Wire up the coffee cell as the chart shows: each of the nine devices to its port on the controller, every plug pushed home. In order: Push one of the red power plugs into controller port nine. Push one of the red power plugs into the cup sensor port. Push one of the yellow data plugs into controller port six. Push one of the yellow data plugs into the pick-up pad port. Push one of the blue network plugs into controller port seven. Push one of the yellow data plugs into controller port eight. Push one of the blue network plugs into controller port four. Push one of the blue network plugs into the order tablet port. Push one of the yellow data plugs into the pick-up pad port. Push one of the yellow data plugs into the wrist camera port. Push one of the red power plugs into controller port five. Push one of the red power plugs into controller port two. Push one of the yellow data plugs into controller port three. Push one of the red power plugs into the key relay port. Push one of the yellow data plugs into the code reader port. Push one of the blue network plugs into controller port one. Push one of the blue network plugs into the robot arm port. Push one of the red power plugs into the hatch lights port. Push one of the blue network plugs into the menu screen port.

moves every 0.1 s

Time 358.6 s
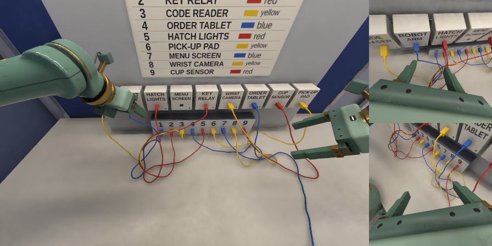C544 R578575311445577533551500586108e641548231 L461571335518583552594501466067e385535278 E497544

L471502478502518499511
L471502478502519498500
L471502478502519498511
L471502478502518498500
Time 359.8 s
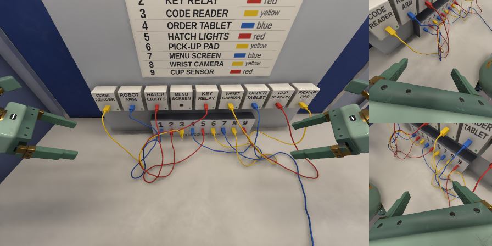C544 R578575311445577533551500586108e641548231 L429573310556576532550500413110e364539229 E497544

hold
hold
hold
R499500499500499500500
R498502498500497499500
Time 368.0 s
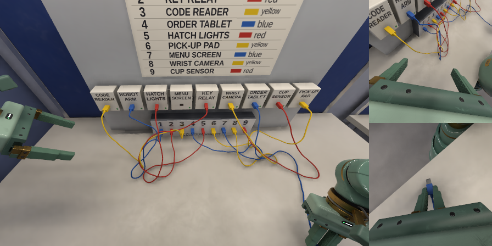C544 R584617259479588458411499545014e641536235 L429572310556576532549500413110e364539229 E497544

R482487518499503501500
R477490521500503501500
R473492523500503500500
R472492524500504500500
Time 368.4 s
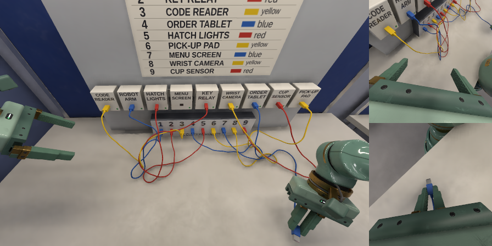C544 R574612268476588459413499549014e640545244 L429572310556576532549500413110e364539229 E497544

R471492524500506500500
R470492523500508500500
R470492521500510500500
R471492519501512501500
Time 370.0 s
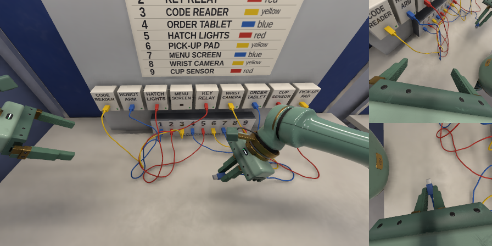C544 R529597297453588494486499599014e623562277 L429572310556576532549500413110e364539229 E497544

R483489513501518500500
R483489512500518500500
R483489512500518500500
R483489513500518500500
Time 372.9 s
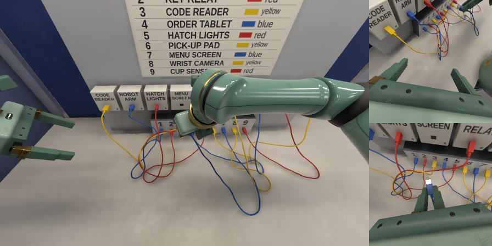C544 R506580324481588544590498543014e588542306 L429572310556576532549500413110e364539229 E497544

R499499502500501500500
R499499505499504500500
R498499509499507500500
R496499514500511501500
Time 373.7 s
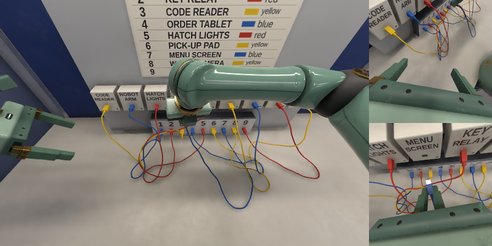C544 R502579336494588547599499514014e579537308 L429572310556576532549500413110e364539229 E497544

R495498519500512500500
R496498518501508500500
R498499518501504501500
R499499517500502501500
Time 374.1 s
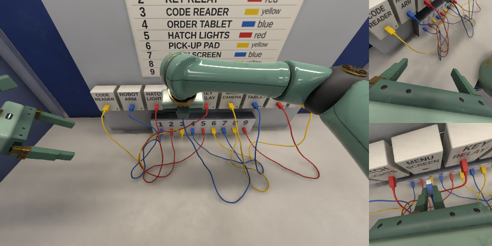C544 R501579344499588547600500503014e574535309 L429572310556576532549500413110e364539229 E497544

R499500513
R499500510
R500499507501500500500
R500499505
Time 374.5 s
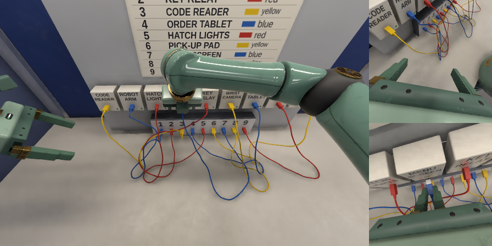C544 R501579348499588547600500503014e573537309 L429572310556576532549500413110e364539229 E497544

hold
hold
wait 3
R501499499
hold
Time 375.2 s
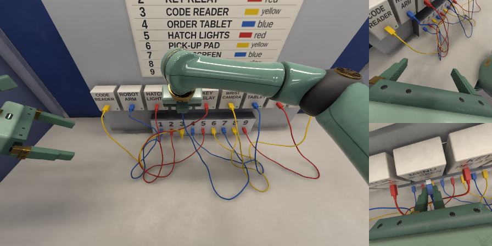C544 R501579348499588547600500503014e573537309 L429572310556576532549500413110e364539229 E497544

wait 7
R499498500
R498497501499501500500
R498497502
R499499502
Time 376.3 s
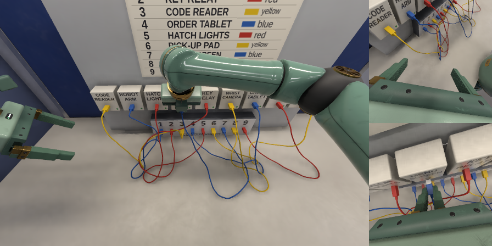C544 R500578349499589546600500502014e572536309 L429572310556576532549500413110e364539229 E497544

R500499503
R500499503
R500499502
hold
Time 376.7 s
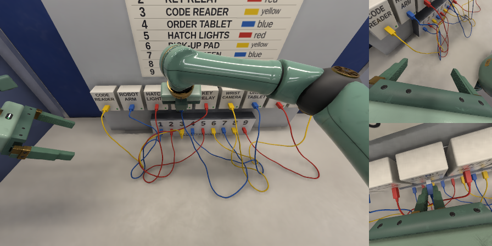C544 R500578350499589546600500502014e571536309 L429572310556576532549500413110e364539229 E497544

hold
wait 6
R500500502
R500499503
R500499504
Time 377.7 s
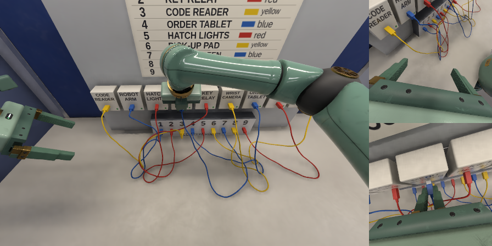C544 R500578351499589546600500502014e571536310 L429572310556576532549500413110e364539229 E497544

R500500505
R500499505
R500499505
R500499506
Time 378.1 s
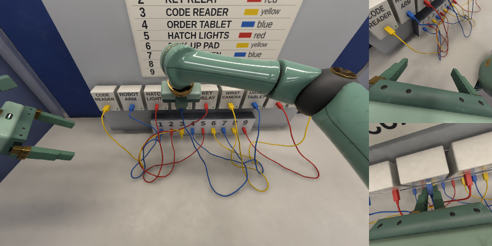C544 R500578352499589545600500502014e570537310 L429572310556576532549500413110e364539229 E497544

R500500507
R500500507
hold
R500499504
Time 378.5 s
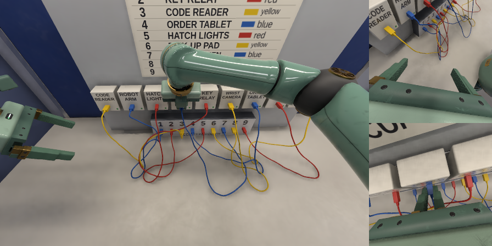C544 R500578353499589546600500502014e570537310 L429572310556576532549500413110e364539229 E497544

hold
hold
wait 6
R500499502
R500499501
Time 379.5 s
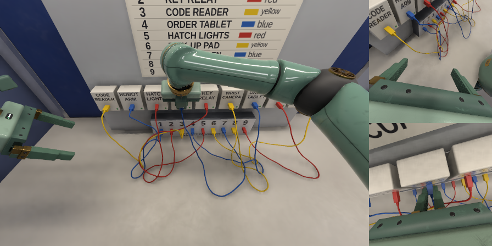C544 R500578353500589546600500502014e570537310 L429572310556576532549500413110e364539229 E497544

R500499500
R500499499
hold
hold
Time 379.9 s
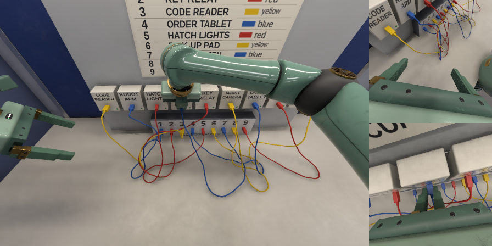C544 R500578353499589546600500502014e571537309 L429572310556576532549500413110e364539229 E497544

R500499499500500500515
hold
hold
R500500499
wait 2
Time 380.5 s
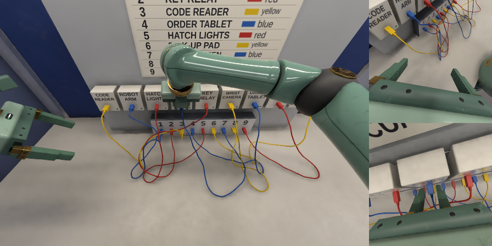C544 R500578353499589546600500502029e570537309 L429572310556576532549500413110e364539229 E497544

R500497498
R500494496e500500500
R501490494
R501486492500500500504
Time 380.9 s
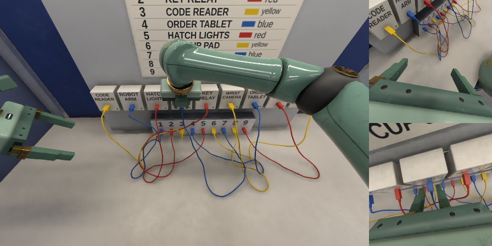C544 R500575351499589546600500502029e571536309 L429572310556576532549500413110e364539229 E497544

R503483490501499500500
R506482487501498500505
R513484483500496500500
R521487479501493499510
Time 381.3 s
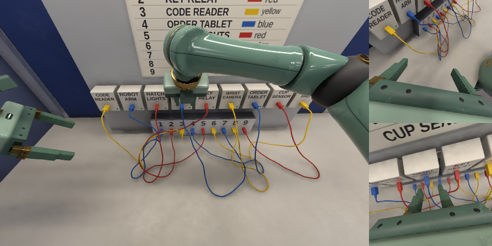C544 R504568345497588547600500507046e575531308 L429572310557576532549500413110e364539229 E497544

R529492476502490500500
R536495473502488500511
R540496472501487500500
R540496471501486500510
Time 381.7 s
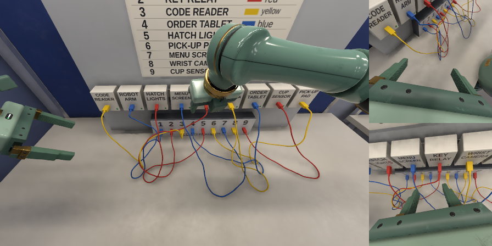C544 R519566333488586549597500525067e594531303 L429572310557576532549500413110e364539229 E497544

R540497472502486500500e551516474
R541499475502486500509
R542501477502485501500
R543502480502484501509
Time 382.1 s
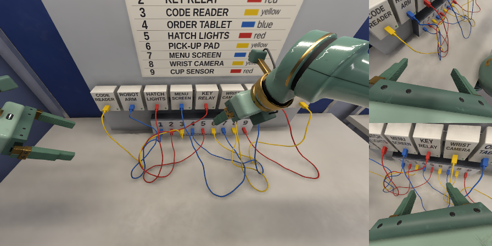C544 R536565323476584549589499545085e616539289 L429572310557576532549500413110e364539229 E497544

R545504482503483501500
R546506485503482502508
R546506485502482502500
R545506485502482502508
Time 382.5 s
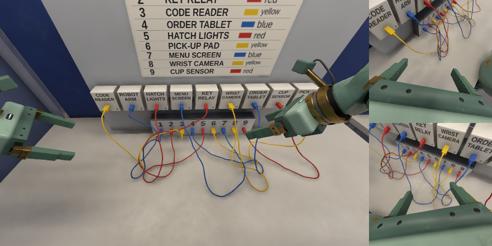C544 R555568316461581544575500567102e635543261 L429572310557576532549500413110e364539229 E497544

R546506485503482502500
R545505486503483503506
R541503487503485503500
R534502489502487502500e500489463
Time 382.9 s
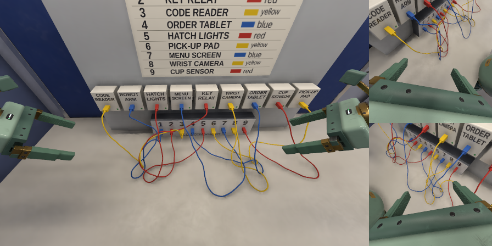C544 R574570310448578536557499582108e641534232 L429572310557576532549500413110e364539229 E497544

R524502492501490501500
R515501495501494501500
R507501497
hold
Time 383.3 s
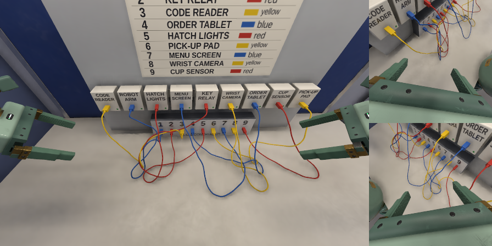C544 R579570308445576533551499586108e641533225 L429572310556576532549500413110e364539229 E497544

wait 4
R500500500
hold
hold
R500500500
hold
hold
hold
R500500500500499500500
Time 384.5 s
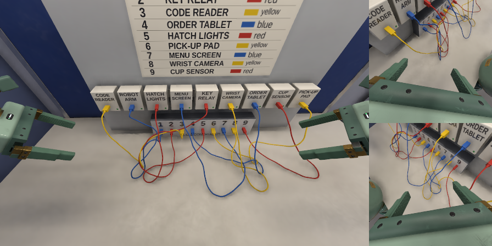C544 R579571309445577533551499586108e641533225 L429572310556576532549500413110e364539229 E497544

hold
hold
R500499499
hold
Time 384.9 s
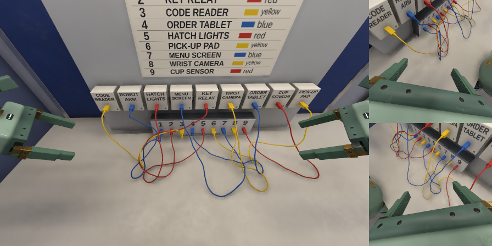C544 R579571309445577533550499587108e641533226 L429572310556576532549500413110e364539229 E497544

hold
hold
hold
hold
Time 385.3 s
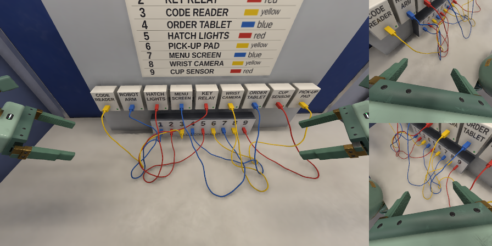C544 R579571309445577533550499587108e641533226 L429572310556576532549500413110e364539229 E497544

hold
hold
hold
hold
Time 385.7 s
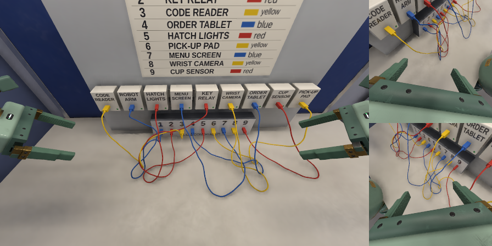C544 R579571309445577533550499587108e641533226 L429572310556576532549500413110e364539229 E497544

done
